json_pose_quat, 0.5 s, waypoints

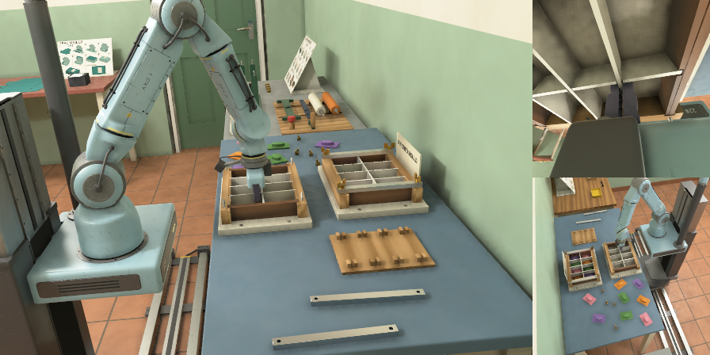R 416 138 53, 0 0 -100, 1 -100 0, 3. Base. Camera 409 -1046 603, 3 92 -39, 100 -6 -7
{"arm": {"position": [0.416, 0.138, 0.053], "rotation": [0.001, -1.000, -0.003, -0.001], "gripper": 0.003}, "base": [0.000, 0.000, 0.000]}

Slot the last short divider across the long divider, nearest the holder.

{"arm": {"gripper": 0.014}}
